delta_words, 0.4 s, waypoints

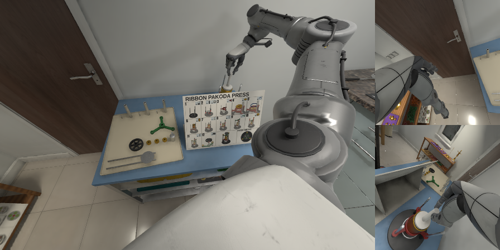R 253 368 692, -3 100 -1, -94 -3 -34, 5, tips 16 35 134, 17 63 135, 7 48 68, -11 46 60. L -560 176 175, 0 100 0, 57 0 -82, 104, tips 9 10 133, 25 -112 135, 7 -113 135, -11 -113 131. Base. Head -35 50. Camera 641, 0 77 63, 100 0 0

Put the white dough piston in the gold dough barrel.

R down 8 tipaway 0 close 5t502516495i503485494m500500500r500499501 L right 0 tipaway 0 B500500500 E500500
